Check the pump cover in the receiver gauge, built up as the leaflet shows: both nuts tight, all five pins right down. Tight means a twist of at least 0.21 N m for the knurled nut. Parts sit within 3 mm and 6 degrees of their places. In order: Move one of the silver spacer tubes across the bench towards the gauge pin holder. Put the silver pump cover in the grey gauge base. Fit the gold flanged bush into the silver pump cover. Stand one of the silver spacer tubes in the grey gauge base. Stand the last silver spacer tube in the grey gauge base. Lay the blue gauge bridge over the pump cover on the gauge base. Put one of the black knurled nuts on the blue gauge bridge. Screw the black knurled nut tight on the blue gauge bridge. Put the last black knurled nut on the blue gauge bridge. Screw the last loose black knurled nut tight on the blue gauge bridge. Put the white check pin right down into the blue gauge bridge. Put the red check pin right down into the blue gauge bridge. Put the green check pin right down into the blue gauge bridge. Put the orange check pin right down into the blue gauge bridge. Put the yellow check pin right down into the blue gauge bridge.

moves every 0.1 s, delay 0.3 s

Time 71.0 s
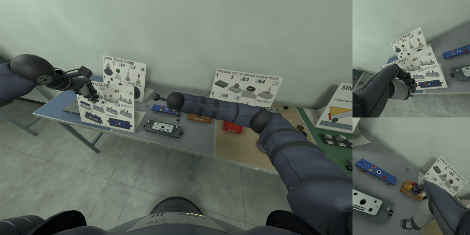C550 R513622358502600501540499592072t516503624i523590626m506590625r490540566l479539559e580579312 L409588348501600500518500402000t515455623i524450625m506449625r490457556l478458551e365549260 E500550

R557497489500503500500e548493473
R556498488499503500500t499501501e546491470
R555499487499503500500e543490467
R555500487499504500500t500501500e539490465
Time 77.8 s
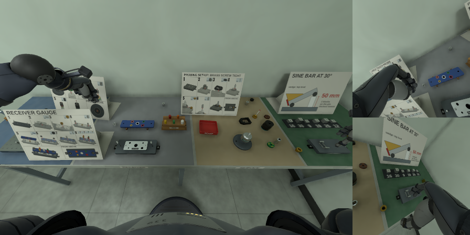C550 R689621321500600501576500565069t515505624i523588626m507589625r490540566l479539559e639550234 L409587349500600500518500402000t515455623i524450625m506449625r490457556l478458551e364549260 E500550

R494544509t500504500i500496500m500495500r500500501
R497544505t500502500i500496500m500495500
R498542502i500495500m500495500
R499537501t500503500m500495500
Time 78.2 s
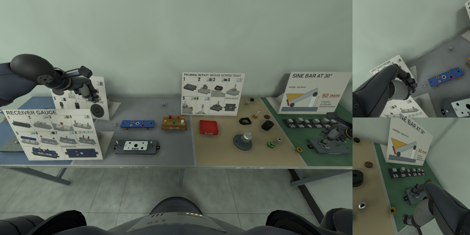C550 R683634327500600500576500565054t515514624i523583626m506583625r490540566l478539559e639554240 L409588348501600500518500402000t515455623i524450625m506449625r490457556l478458551e365549259 E500550

R499528500t500501500i500499500m500499500
R499519500t500508499i500496499m500497499r500500498l501500498
R500510499t500501500i500497500m500499500r500500499l501500500
R500503500t500505500i500497500m500497500l500500499
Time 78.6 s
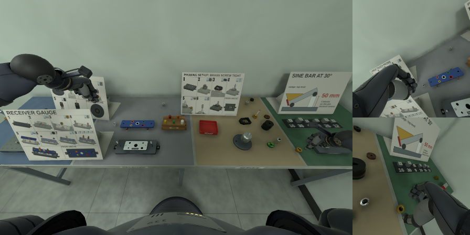C550 R682651329499600500576500565046t515517624i523579626m506577625r490540566l478539560e638561248 L409588348500600500518500402000t515455623i524450625m506449625r490457556l478458551e364549260 E500550

R500500500t500497501i500500501m500500501r500500501l500500501
hold
hold
R500509499m500501500
